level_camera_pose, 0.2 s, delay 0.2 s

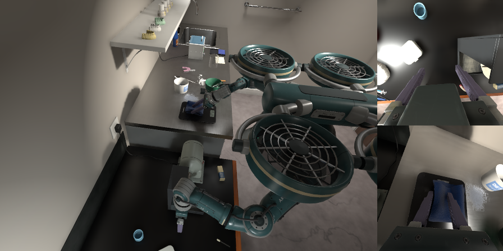R 78 733 892, -62 74 25, 12 -23 97, 36. L 24 800 296, 0 100 0, 12 0 99, 80. Camera 1694, 5 70 71, 100 -6 0
R519683473438574525512477597036 L506700324500600500512500599080

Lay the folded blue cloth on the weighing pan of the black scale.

R519667473438574525512477597036
